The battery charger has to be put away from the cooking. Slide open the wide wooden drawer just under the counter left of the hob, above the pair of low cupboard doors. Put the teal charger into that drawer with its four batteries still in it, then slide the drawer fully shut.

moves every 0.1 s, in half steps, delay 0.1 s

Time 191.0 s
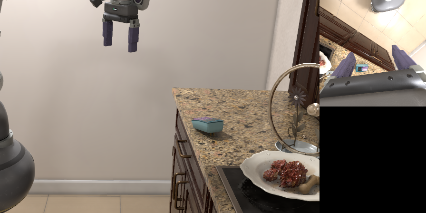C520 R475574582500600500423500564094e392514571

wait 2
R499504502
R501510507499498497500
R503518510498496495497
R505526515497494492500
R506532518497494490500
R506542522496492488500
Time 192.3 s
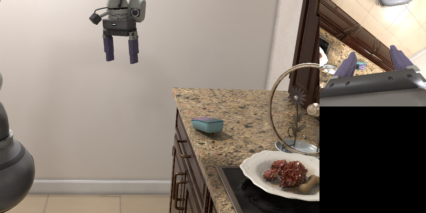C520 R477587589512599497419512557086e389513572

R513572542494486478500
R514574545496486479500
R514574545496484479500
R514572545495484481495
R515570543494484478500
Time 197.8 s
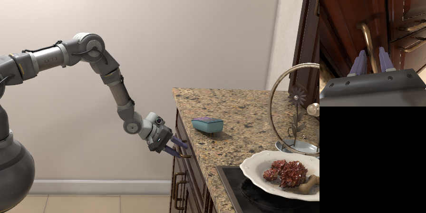C520 R536685643586550509450587495034e445583623

R500498500500500500466
hold
hold
hold
hold
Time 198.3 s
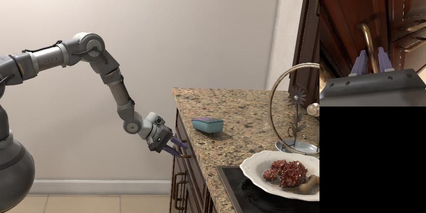C520 R536685643586550509450586495019e445583623

hold
hold
hold
R498500499
hold
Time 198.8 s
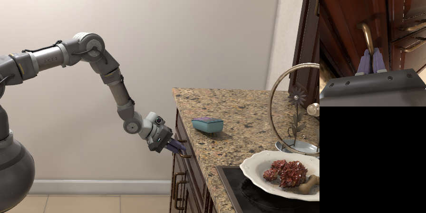C520 R536685643586550509450587495011e445583623

R494500500
R489500500
R481500499
R476500496
R471500497
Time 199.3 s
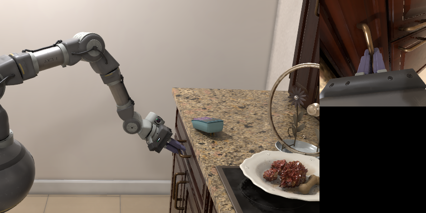C520 R535685643586550509450587495011e445582623

R467500497
R461500495
R455500494
R450500495
R448500494
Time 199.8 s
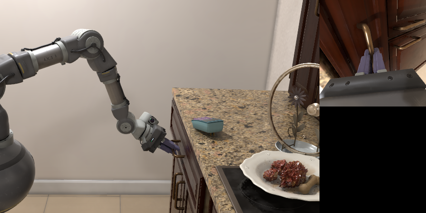C520 R529685643586550509450587495011e443580623

R448502494
R448502494
R447502493
R447502493
R445502492
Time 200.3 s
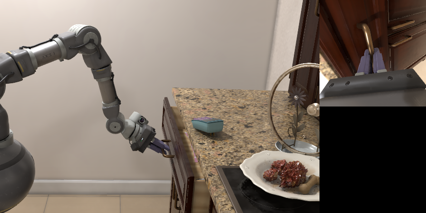C520 R518685642586550509451587495011e440576625

R447502491
R447502491
R447502491
R445502491
R445502491
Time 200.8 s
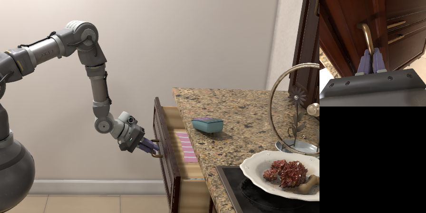C520 R509685641586550509451587495011e438574627

R445502491
R446502489
R446502489
R446502489
R446502489
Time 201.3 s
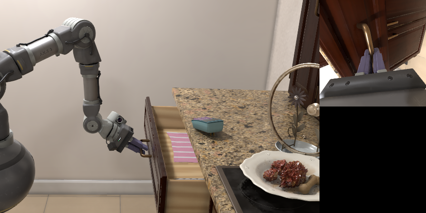C520 R497685640586550509451587495011e435572629

R446502489
R446502489
R446502489
R447502487
R449502488
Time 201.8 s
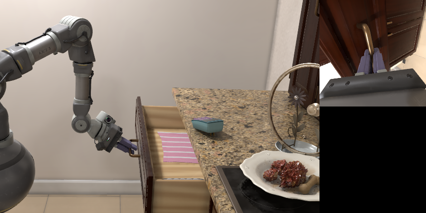C520 R488685639586550509451587495011e433571631

R453502489499502502500
R457502489
R461502488
R465502490499504502500
R470502490
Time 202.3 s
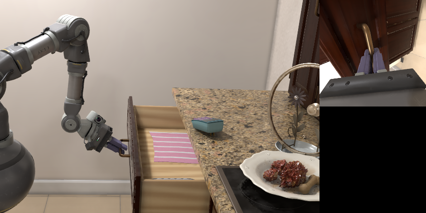C520 R479685638586550509450587495011e430571633

R476502490
R482502492499504502500
R486502492
hold
hold
